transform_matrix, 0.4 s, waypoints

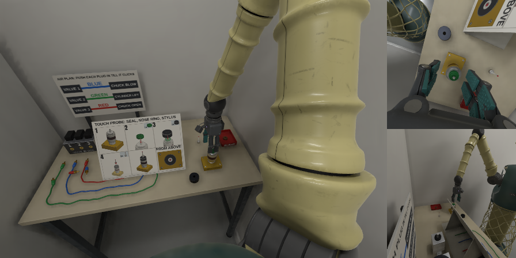R 495 -475 173, 0 1 -100, 90 -43 0, 60. Base. Head -40 40. Camera 114 -56 738, 59 -49 -64, -64 -77 0
matrix: 0.426 0.905 0.002 0.495 0.905 -0.426 0.005 -0.475 0.006 -0.001 -1.000 0.173; gripper: 0.060
base: 0.000 0.000 0.000
head: -0.690 0.698

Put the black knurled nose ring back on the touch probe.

matrix: 0.427 0.904 -0.002 0.486 0.904 -0.427 0.004 -0.385 0.003 -0.003 -1.000 0.164; gripper: 0.066
head: -0.687 0.697
